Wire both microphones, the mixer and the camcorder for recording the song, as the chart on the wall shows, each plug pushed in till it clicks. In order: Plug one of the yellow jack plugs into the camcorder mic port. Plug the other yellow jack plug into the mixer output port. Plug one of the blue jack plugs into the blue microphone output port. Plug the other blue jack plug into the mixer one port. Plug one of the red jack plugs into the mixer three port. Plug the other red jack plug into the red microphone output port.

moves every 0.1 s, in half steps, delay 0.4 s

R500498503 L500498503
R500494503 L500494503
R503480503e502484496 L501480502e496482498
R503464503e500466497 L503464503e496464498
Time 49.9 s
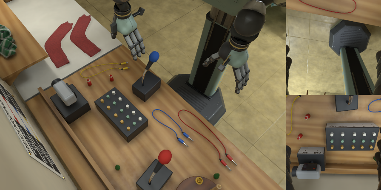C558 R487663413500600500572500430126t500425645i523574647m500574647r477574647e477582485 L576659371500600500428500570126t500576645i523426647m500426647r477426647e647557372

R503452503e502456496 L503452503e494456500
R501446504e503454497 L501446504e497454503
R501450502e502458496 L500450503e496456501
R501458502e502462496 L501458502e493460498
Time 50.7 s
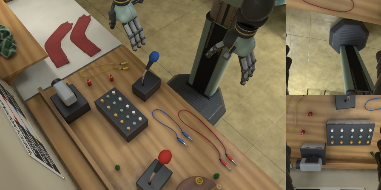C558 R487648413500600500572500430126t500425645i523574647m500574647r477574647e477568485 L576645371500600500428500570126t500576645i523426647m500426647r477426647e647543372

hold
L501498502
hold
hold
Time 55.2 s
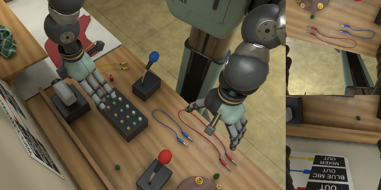C558 R459643348500600500577500437126t500424645i523602630m500574647r477602630e443562419 L552640314500600500423500563126t500576645i523426647m500426647r477426647e622537320

R514564578494450499500t500510500m500490500e473510556
R515568583494448499500t500508500m500489500
R515564580494446499500t500506500m500489500
R516566582494444499500t500506499m500489499
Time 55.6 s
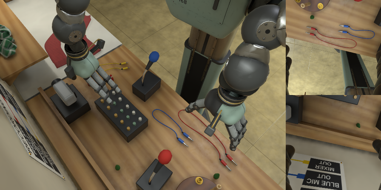C558 R461652358499600498590500456113t500434645i523602630m500564647r477602630e440559427 L552640314500600500423500563126t500576645i523426647m500426647r477426647e622537320

R515568580494446499500t500506499m500489499
R516570582493446500500t500507499m500489494e478540555
R516570582493446500500t500508500m500489491e479554560
R515568580496446501500t500509500m500489487e476582569
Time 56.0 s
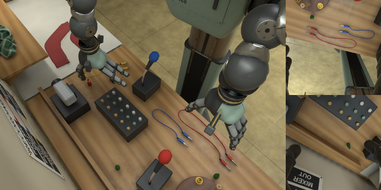C558 R464667375502600494600498496092t500442646i523602630m500551647r477602630e433566440 L551640314500600500423500563126t500576645i523426647m500426647r477426647e622537320

R513568577496448501500t500509497m500490488e482586572
R510568576494450499500t500509494m500490492e492574575
R513566577496450498500t500509491m500490497e499568577
R513566580498448497500t500509488m500494499e505562580
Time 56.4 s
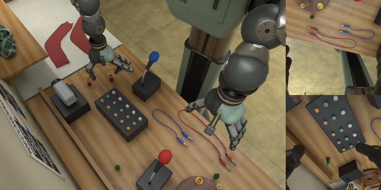C558 R467683392505599490593499537070t500450645i523602630m500536638r477602630e428579454 L552640314500600500423500563126t500576645i523426647m500426647r477426647e622538320

R514564578498448494500t500510488m500495500e513550577
R515562580498446494500t500510492m500496500e518546573
R515566580498446497500t500508496e519540565
R515566580498446497500t500507499e521536557
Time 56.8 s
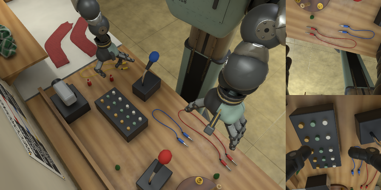C558 R470698409510599491572499570047t500461637i523602630m500525631r477602630e427595472 L551640314500600500423500563126t500576645i523426647m500426647r477426647e622537320

R514566578498444494500t500506500
R513566577498444494500m500499499
R513564577497446495500t500507498i500499501m500492496r500499501e516520530
R513566577497448495500t500501500i500501499m500499500r500501499
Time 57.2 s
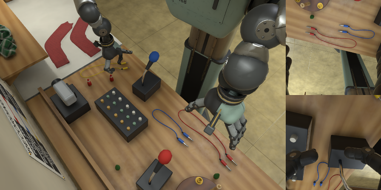C558 R473713426517598495538498592033t500472628i523602630m500522631r477602630e432604487 L551640314500600500423500563126t500576645i523426647m500426647r477426647e622537320

R514564571499450496500t500501499m500497499
R514560561498456497500t500500501m500504502e506528498
R511548536498472497500i500502498r500502498e503526498
R507536520499484498500
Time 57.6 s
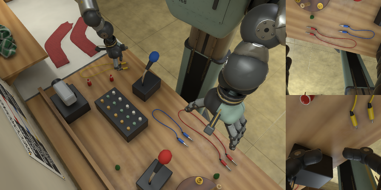C558 R476728444522597502498499600023t500477628i523601631m500517628r477601631e435608493 L551640314500600500423500563126t500576645i523426647m500426647r477426647e621537320

R503518508
R502504503
hold
hold
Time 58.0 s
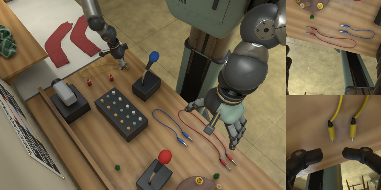C558 R478740453524597506474500597026t500477629i523601631m500521630r477601631e435614492 L551640314500600500423500563126t500576645i523426647m500426647r477426647e622538321

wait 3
R503498500
hold
R503498500
hold
hold
R504520495500498500500t500501500i500502498r500502498
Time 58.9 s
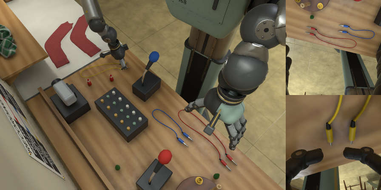C558 R478740453524597507473500596027t500477629i523601631m500521630r477601631e435614492 L551640314500600500423500563126t500576645i523426647m500426647r477426647e622538321

R505540489t500505499i500501499m500494498r500501499
R503542488500498500500t500502500i500502498m500499500r500502498
R501532487t500503499i500502498m500496498r500502498
R503524490t500507497i500499500m500489495r500499500
R506518491t500499500i500502498m500499500r500502498
Rt500504499i500499500m500493498r500501499
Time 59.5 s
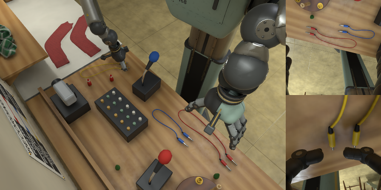C558 R478746452524597507472500596023t500479628i523600631m500519630r477600631e434619486 L551640314500600500423500563126t500576645i523426647m500426647r477426647e622538321

R503504498498500501500t500497502i500502499m500506504r500504496
Ri500502499
Rt500500501i500499500m500502503r500505496
R501502502t500504501i500499501m500496501
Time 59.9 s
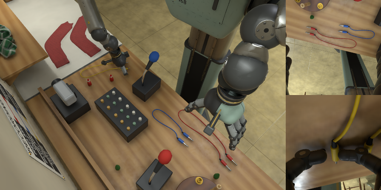C558 R479751449523597508472499596014t500482627i523603629m500513628r477598633e434622482 L551640314500600500423500563126t500576645i523426647m500426647r477426647e622538320

hold
Rt500505501m500496501
Rm500496501
Rt500503501m500496501
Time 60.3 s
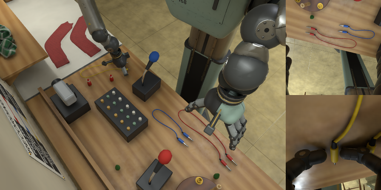C558 R479751449523597508472499596017t500482628i523604627m500516630r477599633e434622482 L551640314500600500423500563126t500576645i523426647m500426647r477426647e622538321

Rt500501499i500498502m500495498r500501499
Rt500507495i500495504m500486491r500498501
Rt500513490i500492507m500477482r500495504
Rt500515490i500493506m500476481r500493505
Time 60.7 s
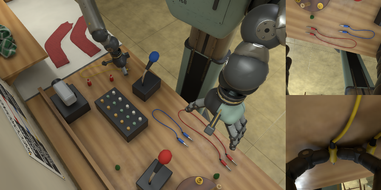C558 R479751449523597507472499596008t500486628i523605627m500512630r477601630e434622482 L551640314500600500423500563126t500576645i523426647m500426647r477426647e622538321

Rt500516489i500494505m500475481r500494504
Rt500516490i500494505m500475482r500496503
Ri500494505
Ri500494505r500499501
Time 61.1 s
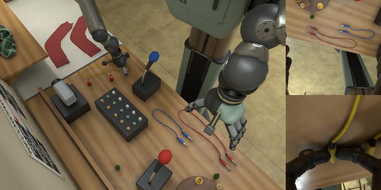C558 R479751449523597508472499596004t500487627i523604628m500509629r477596635e434622482 L551640314500600500423500563126t500576645i523426647m500426647r477426647e622538321

R502502499
R502498499
R497480500
R496460501499506498500
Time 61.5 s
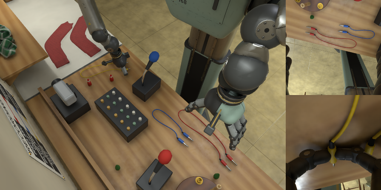C558 R479751449523597508472498596004t500488628i523603629m500509629r477591639e434622482 L551640314500600500423500563126t500576645i523426647m500426647r477426647e622538321

R488444501504520499500t500514490i500494505m500477482r500498501
R477438499510534500500t500511493i500494505m500481487r500497502
R469440498514550500500t500508496i500494505m500486492
R459444495520562500500t500509495i500493504m500484490r500498501
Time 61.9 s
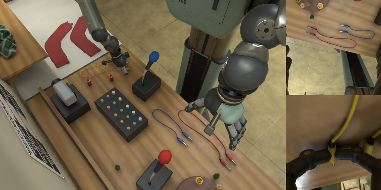C558 R478748449523597508473499596004t500488628i523599632m500509630r477590639e434619485 L551640314500600500423500563126t500576645i523426647m500426647r477426647e622538321

R455450493522564499500t500511493i500493504m500482488r500500499
R456454487520564498500t500513491i500493504m500479485r500501499
R460460479519564496500t500515490i500493504m500477483r500499501e497482495
R463464472520562493500t500516489i500493504m500475480r500495503
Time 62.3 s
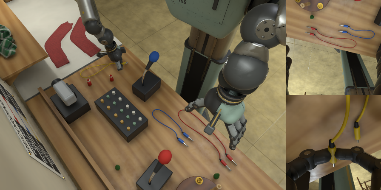C558 R472735449525596508503491600004t500488628i523593637m500509630r477588641e435612492 L551640314500600500423500563126t500576645i523426647m500426647r477426647e622538321

R462468463519562492500i500494503r500496502
R464476460517560490500t500517489i500495502m500474480r500501499
R466482456513558488500r500500499
R468486452512558486500i500498501r500498501
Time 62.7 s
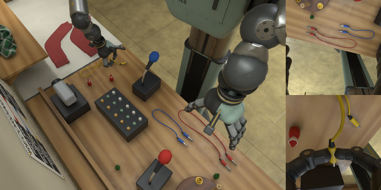C558 R463725445532594509549475584004t500488628i523584642m500509630r477587641e435607493 L551639314500600500423500563126t500576645i523426647m500426647r477426647e621537320

R472490454510556486500
R472496454510556486500m500473479r500495502
R470500455507556485500
R471504459507552485500
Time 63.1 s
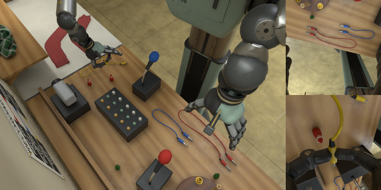C558 R454721436543590503578461550003t500489628i523578645m500509630r477584642e433608489 L551640314500600500423500563126t500576645i523426647m500426647r477426647e621537320

R472508461504550485500
R473512463501552484500e498510494
R471516467500552486500
R472518468498548487500
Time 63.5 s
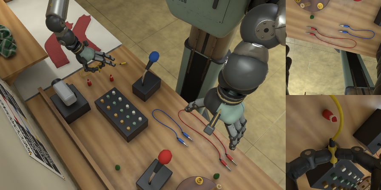C558 R448720425552585488586450511003t500489628i523578645m500509630r477579645e432610486 L551640314500600500423500563126t500576645i523426647m500426647r477426647e621537320

R474522470498548487500
R474526470497548485500
R471532477495548486500
R470538482496544488500
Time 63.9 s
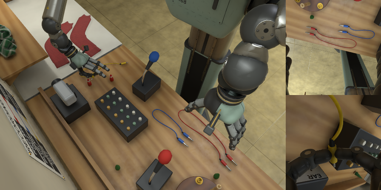C558 R441723417553579469577440478003t500489628i523578645m500509630r477578645e433613486 L551640314500600500423500563126t500576645i523426647m500426647r477426647e622538320

R473546497496534491500
R477548509497522495500
R480542517497512500500
R484534516498508501500t500515489i500499500m500475480r500499501
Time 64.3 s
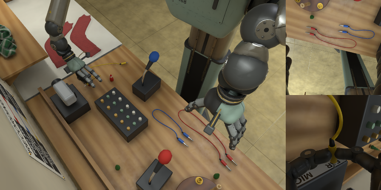C558 R435730410547572450557431455003t500489628i523578645m500509630r477578645e434619487 L551640314500600500423500563126t500576645i523426647m500426647r477426647e622538320

R494518509t500512492i500497501m500479485r500497502
Rt500509495i500496502m500484490r500495502
R504498502t500507496i500498501m500486492r500497501
Ri500501500r500499500
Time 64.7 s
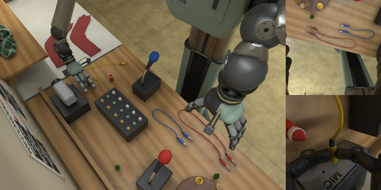C558 R429740412542569442547428448003t500489628i523578645m500509630r477578645e436626485 L551640314500600500423500563126t500576645i523426647m500426647r477426647e622538320

Rt500508495m500486491r500502499
hold
R497498500502500499500
R490494497502498496500
